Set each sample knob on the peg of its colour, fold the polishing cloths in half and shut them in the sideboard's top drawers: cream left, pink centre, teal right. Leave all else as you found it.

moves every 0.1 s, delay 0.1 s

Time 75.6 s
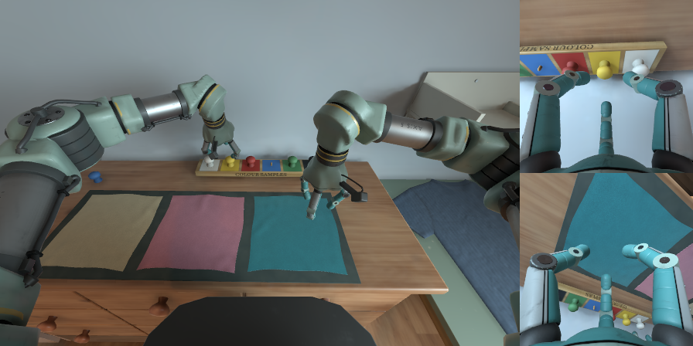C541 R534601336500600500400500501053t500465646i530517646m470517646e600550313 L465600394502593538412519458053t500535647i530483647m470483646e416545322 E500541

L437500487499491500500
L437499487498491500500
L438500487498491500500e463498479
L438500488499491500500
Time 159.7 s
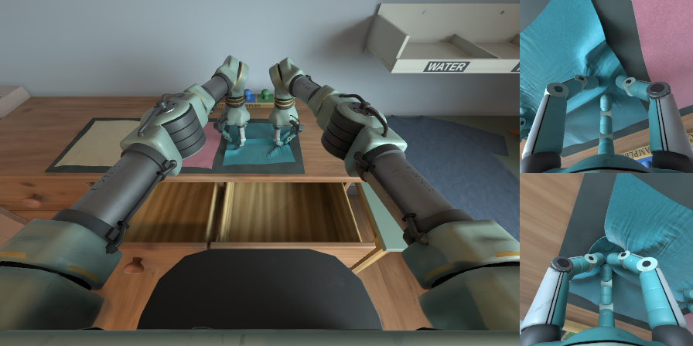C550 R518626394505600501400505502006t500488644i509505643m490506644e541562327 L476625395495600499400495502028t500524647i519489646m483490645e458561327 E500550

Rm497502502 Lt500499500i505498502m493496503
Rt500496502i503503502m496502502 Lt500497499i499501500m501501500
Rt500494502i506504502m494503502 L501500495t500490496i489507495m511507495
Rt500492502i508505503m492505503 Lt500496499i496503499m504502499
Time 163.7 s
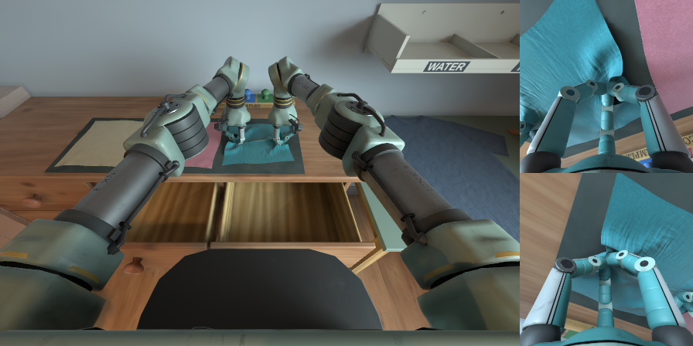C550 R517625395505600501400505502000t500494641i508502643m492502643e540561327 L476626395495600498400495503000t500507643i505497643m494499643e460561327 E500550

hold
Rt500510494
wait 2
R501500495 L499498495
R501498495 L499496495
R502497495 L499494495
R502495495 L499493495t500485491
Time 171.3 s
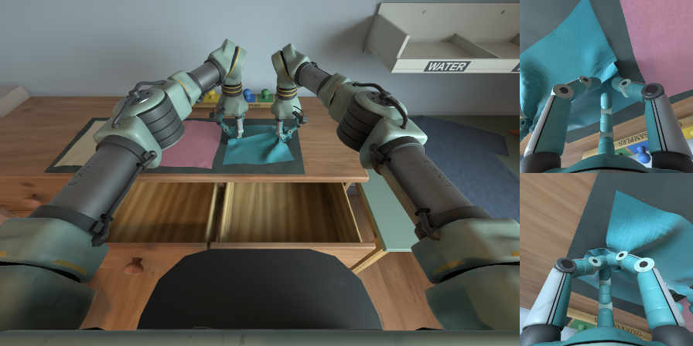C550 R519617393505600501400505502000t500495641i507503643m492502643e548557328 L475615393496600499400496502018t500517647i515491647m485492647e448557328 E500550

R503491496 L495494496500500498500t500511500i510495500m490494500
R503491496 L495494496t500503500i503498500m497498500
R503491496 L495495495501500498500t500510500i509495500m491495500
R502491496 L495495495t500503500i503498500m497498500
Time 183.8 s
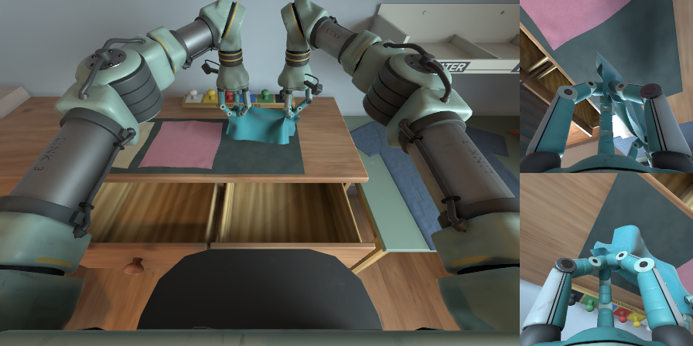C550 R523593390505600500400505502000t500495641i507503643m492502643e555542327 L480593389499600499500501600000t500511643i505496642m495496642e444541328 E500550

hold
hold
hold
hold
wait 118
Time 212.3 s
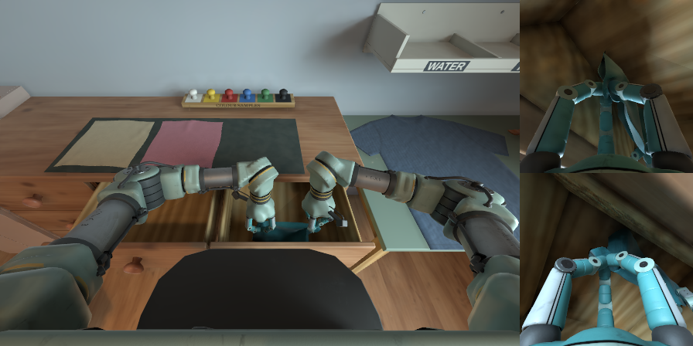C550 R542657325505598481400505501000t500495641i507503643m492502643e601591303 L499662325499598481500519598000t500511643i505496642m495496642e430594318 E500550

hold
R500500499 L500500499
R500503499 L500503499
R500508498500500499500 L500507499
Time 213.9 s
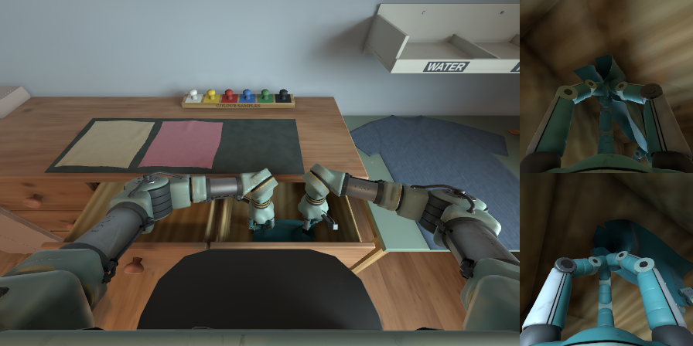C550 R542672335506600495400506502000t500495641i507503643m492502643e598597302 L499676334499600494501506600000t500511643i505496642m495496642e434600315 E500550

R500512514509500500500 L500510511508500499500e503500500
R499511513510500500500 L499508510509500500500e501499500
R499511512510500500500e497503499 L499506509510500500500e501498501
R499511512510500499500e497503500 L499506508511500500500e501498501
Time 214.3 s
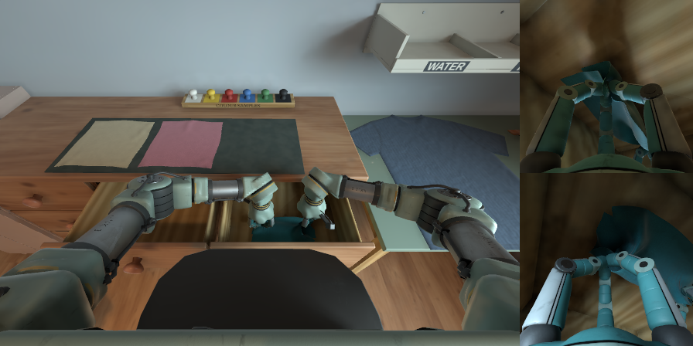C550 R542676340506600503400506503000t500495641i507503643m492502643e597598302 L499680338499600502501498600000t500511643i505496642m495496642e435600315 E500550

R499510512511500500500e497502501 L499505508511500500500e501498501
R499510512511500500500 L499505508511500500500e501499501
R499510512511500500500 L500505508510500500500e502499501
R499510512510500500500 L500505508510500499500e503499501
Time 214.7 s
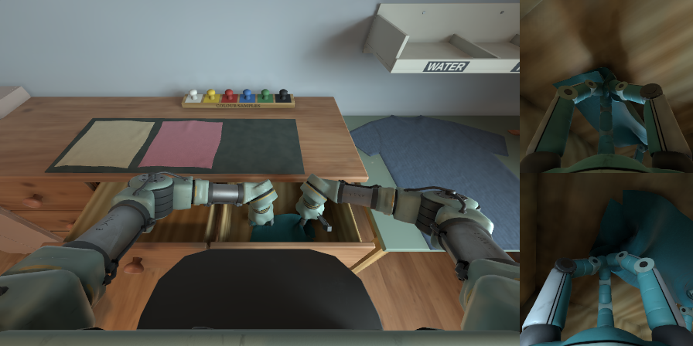C550 R542680345506599515400506503000t500495641i507503643m492502643e596598302 L499682342499599514501486599000t500511643i505496642m495496642e435599315 E500550

R499510512510500500500 L500505508510500500500e503499501
R500509511510500500500e496504500 L499505507510500500500e503499501
R500508509509500500500i480490486e496497505 L500504506509500500500e504499501
R500506507507500500500e496492508 L500503505507500500500e504497502
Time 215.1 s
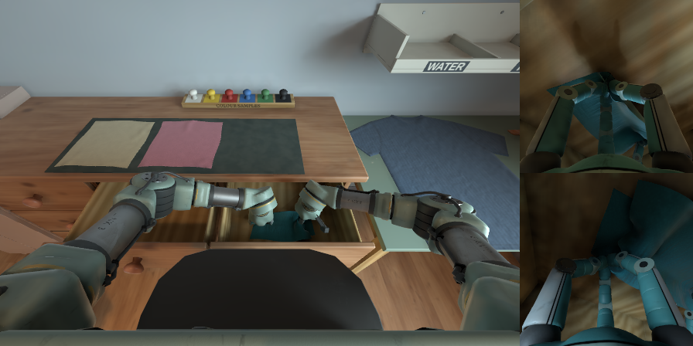C550 R542684349506597525400505504000t500495641i507503643m492502643e596601301 L499684345499597525501475597000t500511643i505496642m495496642e436599316 E500550

R500503505505500500500e496493508 Le504496502
L499501502
R500500501 L499500500501500500500
hold
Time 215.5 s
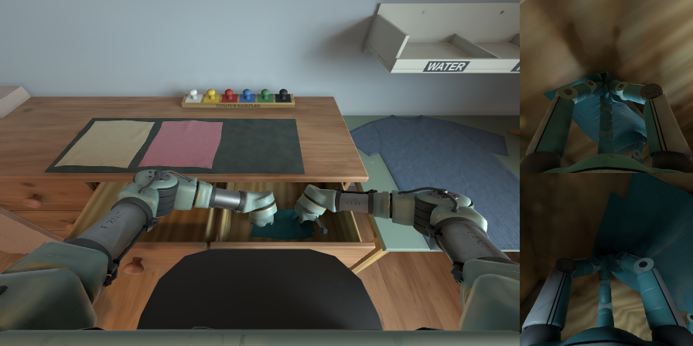C550 R542685352506595532400505504000t500495641i507502643m492502643e595599303 L499685347499595530501470595000t500511643i505496642m495496642e437598317 E500550

hold
hold
R499499499t500507497i484492490m516494490 L499498500t500486493i485510489m515510489e501497502
R499498499t500506497i486494491m514495491 L499498501t500487493i486509490m515509489e503494503
R500497500t500501500i491496495m509498495 L499497504t500492496i491506494m509506494e504492505
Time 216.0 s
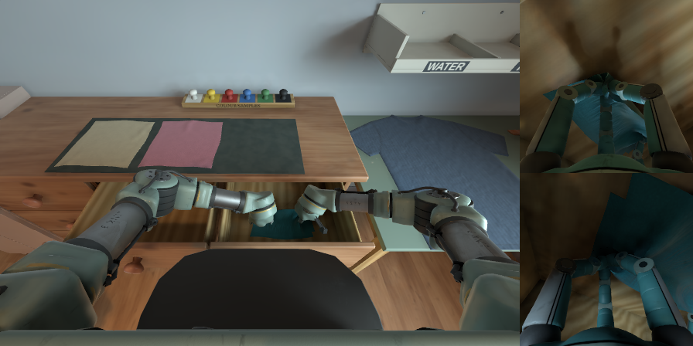C550 R542685352506595532400505504000t500495641i507502643m492502643e595598303 L499685347499595531501469595000t500511643i505496642m495496642e437597317 E500550

R501495501t500493503i501502500m500503500 L499496507t500502500i503499501m497499501e504491505
R502495502t500483505i513509503m489510503 L499496509t500513503i515492504m485492504e504493504
R503495502t500489504i509507503m492507503 L500496510t500509503i513493505m487493505
R503495502t500486502i514509503m486509503 L500497510t500515502i517491503m483490503
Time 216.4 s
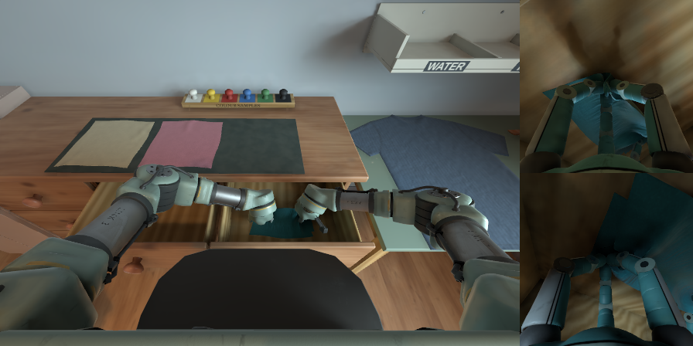C550 R542685352506595532400505504007t500487645i510505644m490505644e595598303 L499685349499595531501469595008t500515644i509494643m491495643e438595318 E500550

R503495502t500496500i505503501m495503501 L500498510t500505500i507497501m493496501
R502495502t500489500i510505500m490505500 L500498508t500508500i508496500m492496500
R501494500t500497500i503502500m497502500 L500497507t500503500i503498500m496498500
R500491498t500493500i506504500m494504500 L499493503t500505500i504497500m495498500
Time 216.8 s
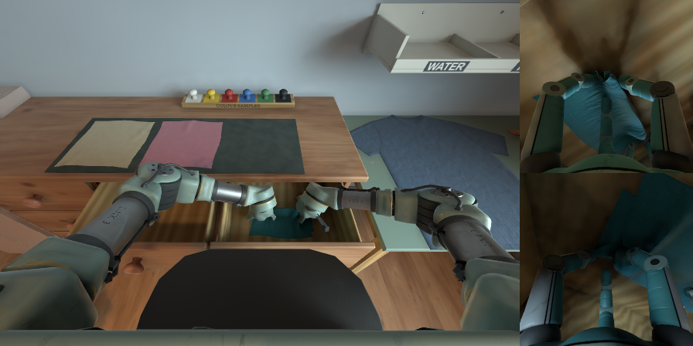C550 R544684353506595532400505504033t500475646i521512647m479512647e596597303 L499685352499595531501469595038t500527646i523487646m477487646e439594319 E500550

R499487496i504502500 L499489500
R498482494499500500500 L498482494i502499500
R498477491498500500500 L499476488
R498472488496500500500m499500500 L499471481498500500500
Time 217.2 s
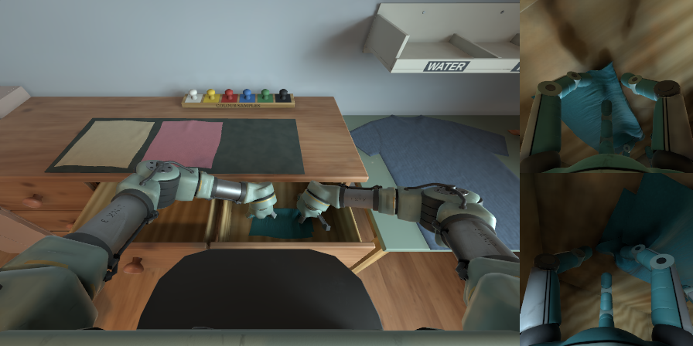C550 R544680352506595532400505504047t500469646i527516647m473516647e597595304 L499682353499595531501469595047t500532646i527484646m472485646e438592319 E500550

R499469486495500500500 L499468475496500500500
R498467483494500500500 L499467469494500500500
R497467481494500500500e506479507 L499467467492500500500
R496472482495500499500 L499473471493500500500
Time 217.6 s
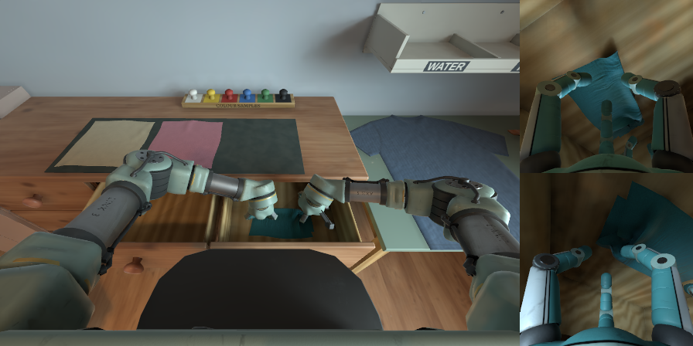C550 R543671348506596527400505504048t500468646i528516647m472516647e600590305 L499673346499596528501472596048t500532646i528484646m472484646e435586322 E500550

R497478486496500499500 L499480477494500500500
R497486491 L499488486
R498492495498500500500
hold
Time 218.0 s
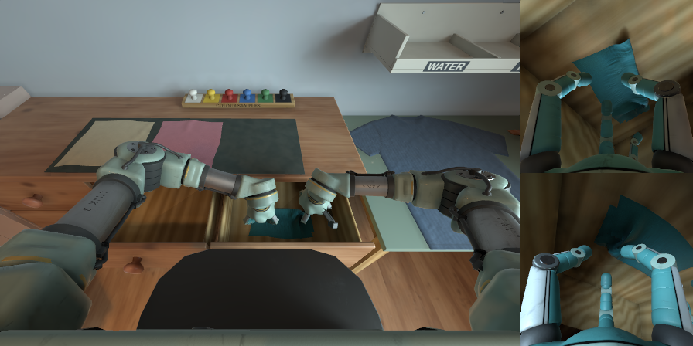C550 R542664344506597523400506504048t500468646i528516647m472516647e602585306 L499665338499598521501479598048t500532646i528484646m472484646e433582323 E500550

hold
hold
R499495497499499500500 L499494497499499500500
R499490493497499501500t500499500 L499488494497499500500i501500500m500499500
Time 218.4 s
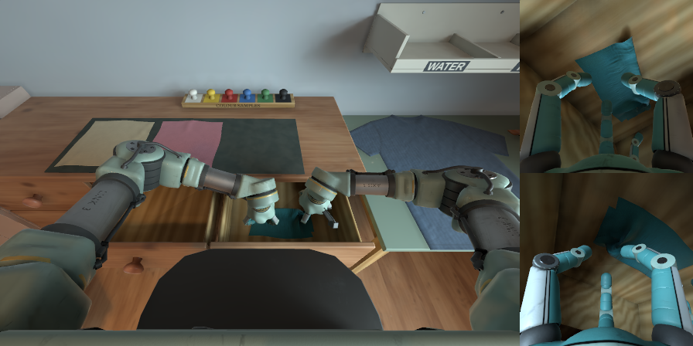C550 R542663343506597521400505504048t500468646i528516647m472516647e602585306 L499665337499598521501479598048t500532646i528484646m472484646e433582323 E500550

R498481485494499502500 L498477489494497500500
R497471479491499503500t500499500i501501500m499501500 L497467484491496499500t500501500i501499500m499499500
R496461476488498504500 L496456483489494499500
R496455477488498504500t500498500i503502500m497502500 L495449484489492499500t500503500i502499500m498499500
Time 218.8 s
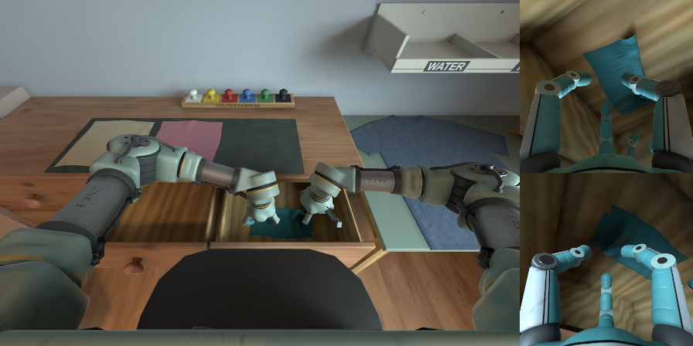C550 R542657338503599515400503502049t500467646i528516647m472516647e603582306 L499658333499599514497486599049t500533646i528484646m472484647e432578324 E500550

R496454483490498503500m498501500 L494449489491487499500i502499500m498499500
R497455489t500496500i503502500m497502500 L493452493494483499500t500503500i503498500m497498500
R497456494496500501500m498501500e502474506 L492455497496480500500
R496455496497500500500t500496500i503502500m497502500e501472507 L492455499497479500500t500503500i503498500m497498500
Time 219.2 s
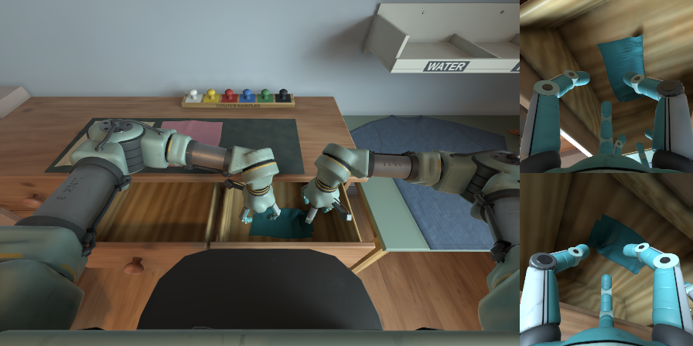C550 R541643333500600505400500500056t500464647i531518647m469518647e606574307 L497642330499600505483495598055t500536646i531482647m469482647e428570326 E500550

R496453498e498470508 L492454501498479500500
R496451500498500500500t500497500i503502500m497502500 L492454503498479499500t500504500i503498500m497498500
R495452503498500500500 L492455505498479499500
R495455507498500500500t500496500i503502500m496502500 L491458508498479499500t500504500i504498500m496498500
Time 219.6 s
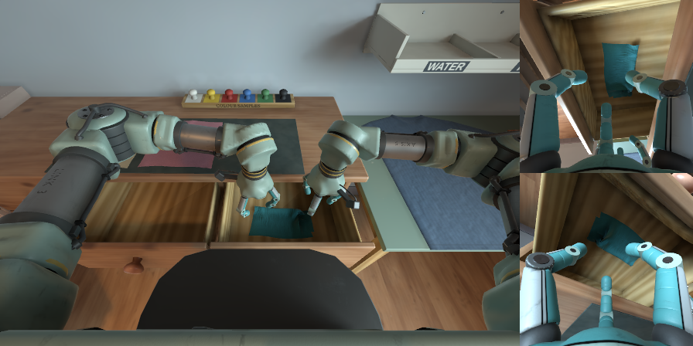C550 R540629333500600503400500500063t500460647i534520647m466520647e607565309 L494628331499600502460498592062t500539646i534480647m466480647e425563326 E500550

R495460512498500499500t500497500 L490462513498478500500
R494465517498500499500t500496500i503502500m497502500 L489466519499478500500t500504500i504498500m496498500
R494471524i503501500m497501500 L487472525499478501500
R494476530499501499500t500496500i504502500m497502500 L485477532500479501500t500504500i504498500m497498500
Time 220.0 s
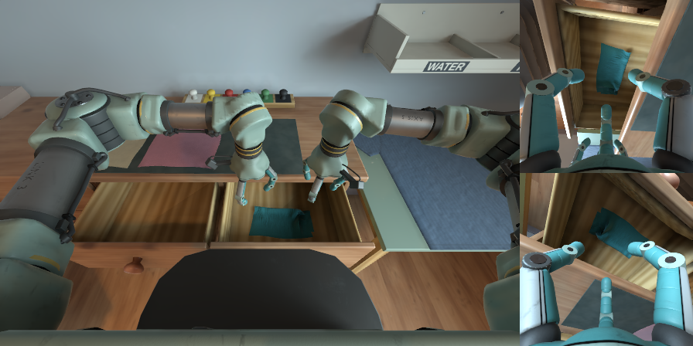C550 R538616337500600501400500500070t500456646i537522647m463522647e605557311 L491616336499600500439500579071t500543646i537478647m462478647e422556326 E500550

R493482536500501498500m497502500 L483483539501479502500m497498500
R493488541t500497500i504502500m497502500 L482488545501479502500t500504500i504498500m496498500
R493492545500500497500t500497500m497502500 L482492548501478502500
R493494547t500496500i504502500m496502500 L482494549501478502500t500504500i503498500m497498500
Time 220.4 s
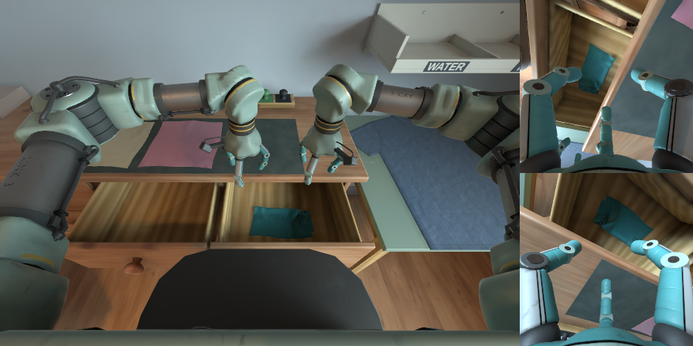C550 R536611349502600500400502501078t500453646i541524647m460524647e599552315 L486611349497600499422498563079t500548646i541476647m459476647e420552326 E500550

R493494548501501498500t500496500 L481494550502479502500t500503500i503498500m497498500
R493494548501501498500t500497500i503502500m497502500 L481493550502479502500t500504500i503498500m497498500
R493495548501501498500t500497500i503502500m497502500 L481493550502479502500t500503500i503498500m497498500
R493494548501500497500t500496500i504502500m496502500 L482494550502478502500t500504500i503498500m497498500
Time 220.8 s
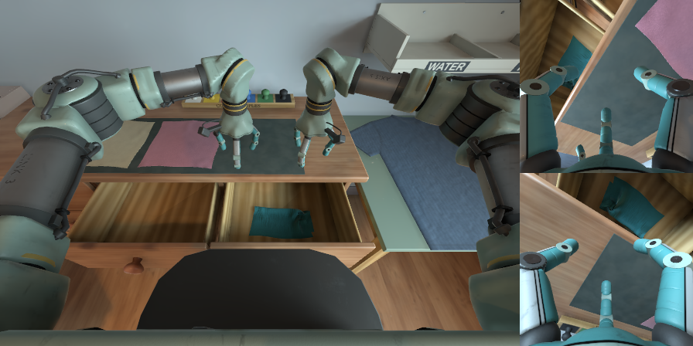C550 R534610365504600499400504502086t500449646i544525647m456526647e589549320 L480609365495600499409496542087t500552646i544474647m456474647e423550326 E500550

R493494548t500496500i504502500m496502500 L482495550502478502500t500504500i503498500m496498500
R493494547501501497500t500497500i503502500 L483495550502479502500i503498500
R493495543t500497500i503502500m497502500 L483495546502481502500t500503500i503498500m497498500
R494495538t500497500 L485495541501483502500i503499500
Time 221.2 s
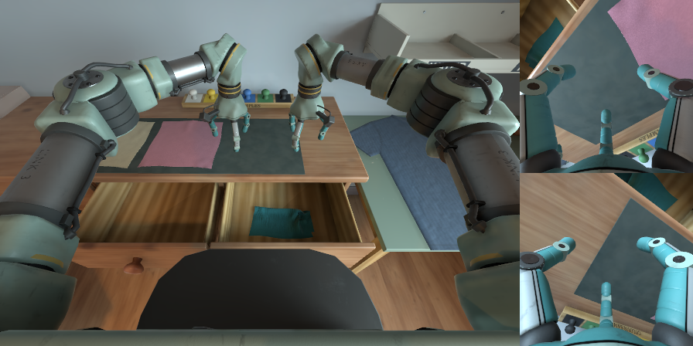C550 R532608381507600499400507502095t500444647i548528647m452528647e575547325 L474608382493600499402493519095t500556646i548472647m452472647e430548327 E500550

R496495529m498501500 L488496530501486502500t500502500i502499500m498499500
R497496519502500499500 L492496520501490502500
R499497509 L495497509
R499498503501500499500
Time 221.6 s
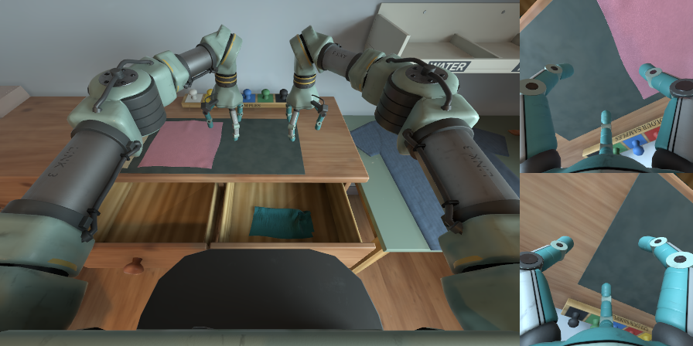C550 R531607390508600499400508503099t500442647i550529647m450529647e561546327 L471607392491600498400492504099t500558646i550471647m450471647e443548328 E500550

hold
L500499498501500500500
hold
L500499497
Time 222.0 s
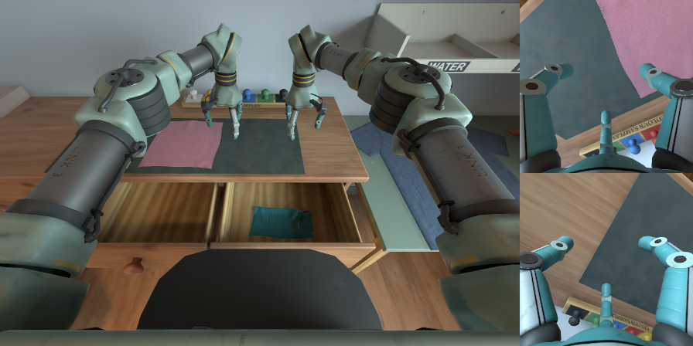C550 R531607392509600500400509503099t500442647i550529647m450529647e559546328 L470607393491600499400491503099t500558646i550471647m450471647e446548328 E500550

hold
hold
hold
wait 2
R501499496 L499498495
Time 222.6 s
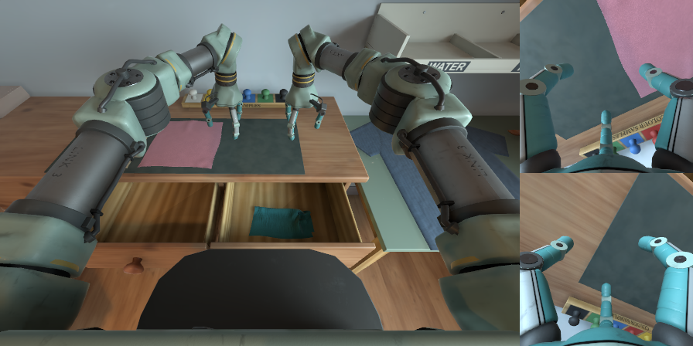C550 R531607392509600500400509503099t500442647i550529647m450529647e559546328 L470607393491600499400491503099t500558646i550471647m450471647e445548328 E500550

L499498494
hold
hold
R501498497
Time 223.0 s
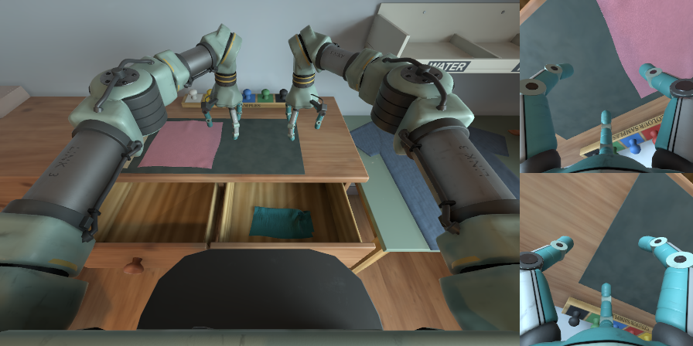C550 R531607391509600500400509503099t500442647i550529647m450529647e559546328 L470607392491600499400491503099t500558646i550471647m450471647e444548328 E500550

L500499497
hold
B500502500
B500509500
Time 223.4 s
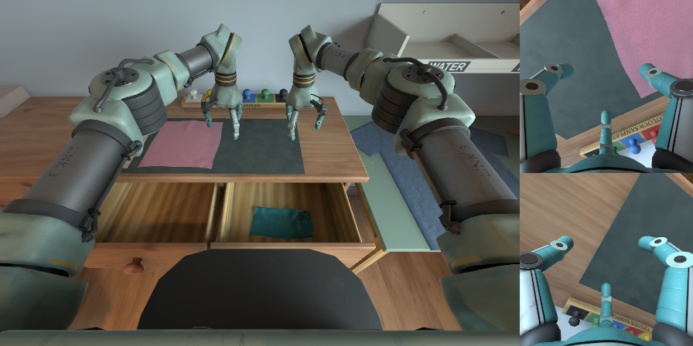C550 R531607391509600500400509503099t500442647i550529647m450529647e560546327 L470607392491600499400491503099t500558646i550471647m450471647e444548328 E500550

B501519500
B501531500
B501542500
B501551501
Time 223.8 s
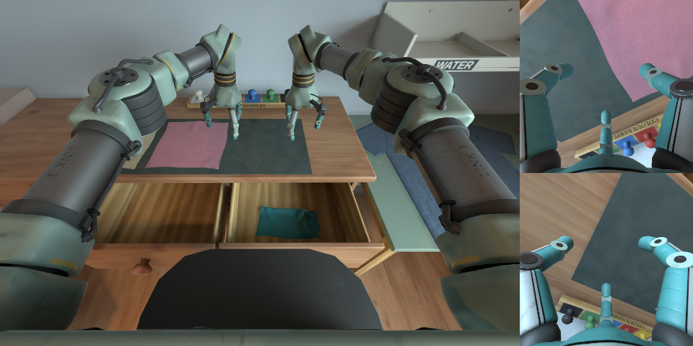C550 R530607391508600500400508503099t500442647i550529647m450529647e559546328 L469607392491600499400491503099t500558646i550471647m450471647e443548328 E500550

B501557501
B501562500
B502565500
B502565501
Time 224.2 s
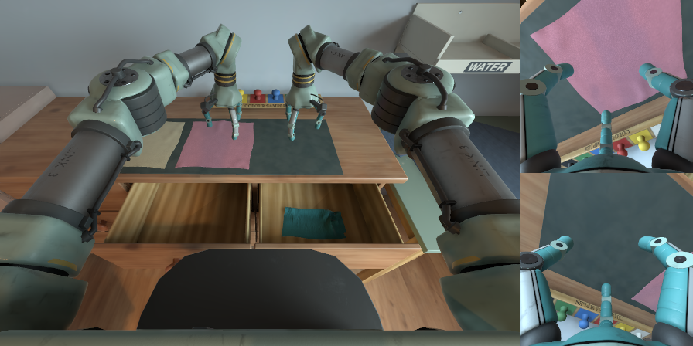C550 R531607391509600500400509503099t500442647i550529647m450529647e563546328 L470607392491600499400491503099t500558646i550471647m450471647e447548328 E500550

B502563501
B502559500
B501552500
R502499497 B501544501
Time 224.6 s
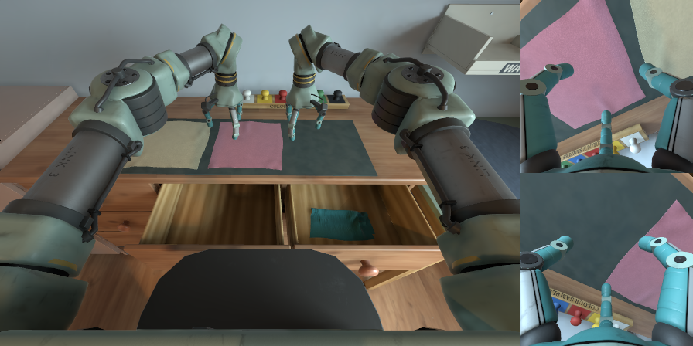C550 R531607391509600500400509503099t500442647i550529647m450529647e564546327 L471607392491600499400491503099t500558646i550471647m450471647e448548328 E500550

B501534501
B500523500
B500511500
hold
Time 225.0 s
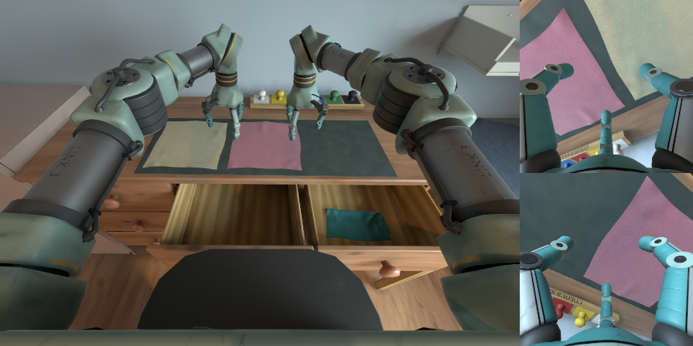C550 R532607391509600500400509503099t500442647i550529647m450529647e563546327 L471607392492600499400492503099t500558646i550471647m450471647e447548328 E500550

hold
hold
hold
hold
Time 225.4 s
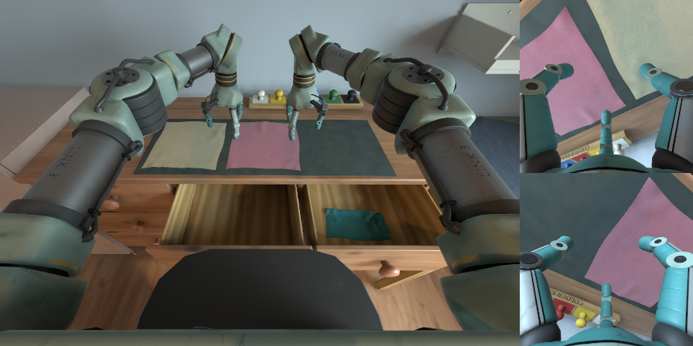C550 R531607391508600500400508503099t500442647i550529647m450529647e559546327 L470607392491600499400491503099t500558646i550471647m450471647e443548328 E500550

hold
hold
hold
R502501498 L501501497
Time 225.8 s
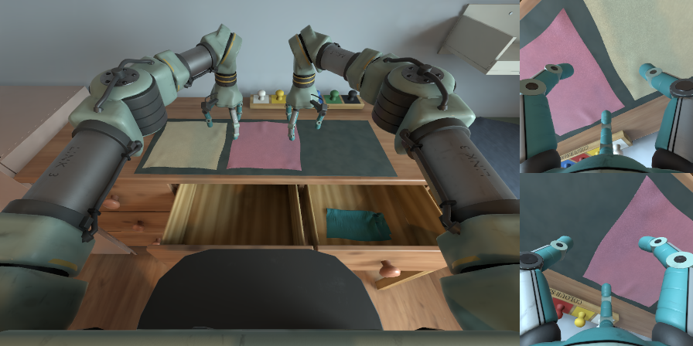C550 R531607391509600500400509503099t500442647i550529647m450529647e560546327 L470607392491600499400491503099t500558646i550471647m450471647e444548328 E500550

R502503498 L501503498
R503508498 L501508499
R504513498500501500500 L502513500
R505518499 L504518500501501500500
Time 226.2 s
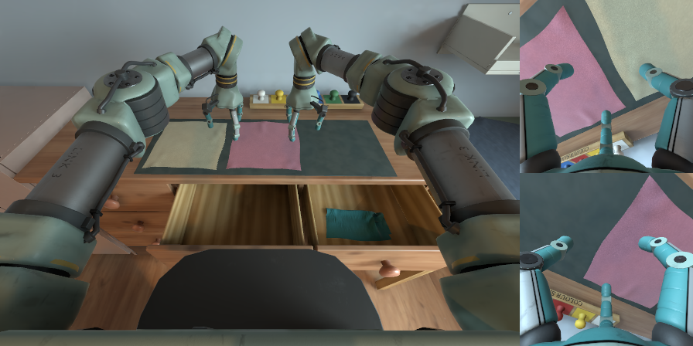C550 R532609391509600500400509503099t500442647i550529647m450529647e560547328 L471609393491600499400491503099t500558646i550471647m450471647e445548328 E500550

R506521499 L505522500
R507523499500501500500 L504523500501501500500
R506523499 L503523500
R504522498 L502522499
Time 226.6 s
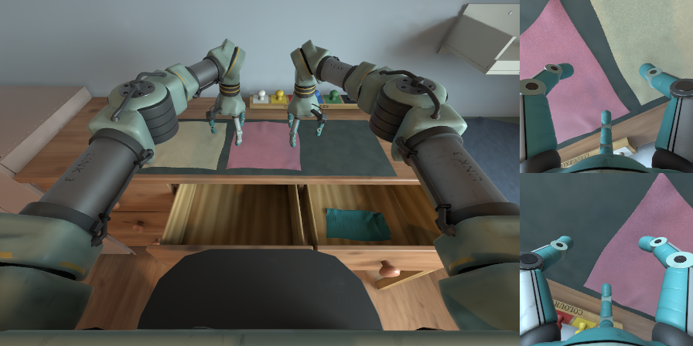C550 R533616392509600499400509504099t500442647i550529647m450529647e560551328 L472616394491600499400491504099t500558646i550471647m450471647e448553328 E500550

R502519498501501500500 L502519498
R501515497 L500515497
R500510498 L500510496
hold
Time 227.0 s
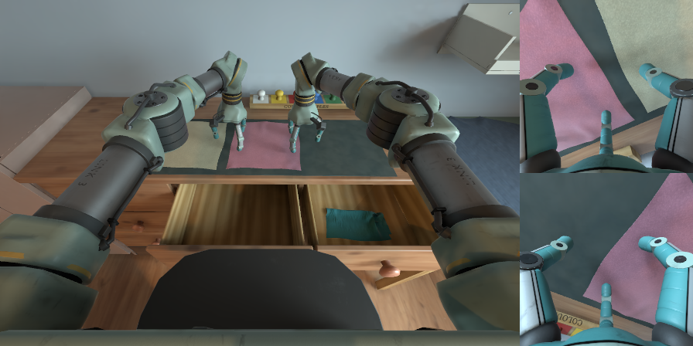C550 R534623392509600500400509505099t500442647i550529647m450529647e561555327 L473623394491600500400491504099t500558646i550471647m450471647e451557328 E500550

L499501496
R500499497
hold
hold
